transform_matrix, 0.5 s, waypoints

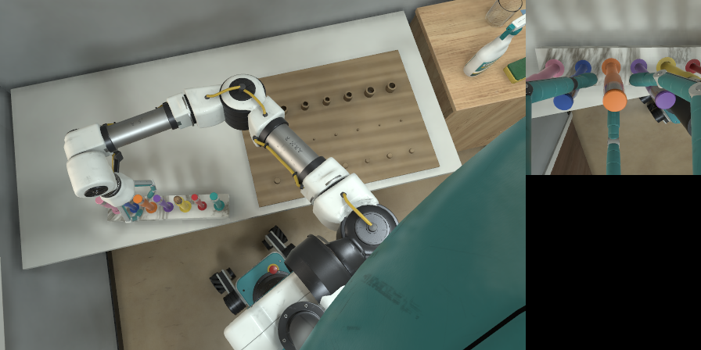R 467 143 148, -1 -4 -100, -92 -40 3, 43, tips 0 -28 199, 24 15 199, -24 14 199. Base. Camera 91 1 1212, 20 -16 -97, -62 -79 0
matrix: 0.399 -0.917 -0.012 0.467 -0.916 -0.398 -0.042 0.143 0.033 0.027 -0.999 0.148; gripper: 0.043; thumb: 0.000 -0.028 0.199; index: 0.024 0.015 0.199; middle: -0.024 0.014 0.199
base: 0.000 0.000 0.000

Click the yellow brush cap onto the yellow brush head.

matrix: 0.399 -0.917 -0.011 0.467 -0.916 -0.398 -0.042 0.138 0.034 0.027 -0.999 0.204; index: 0.024 0.014 0.199; middle: -0.023 0.014 0.199
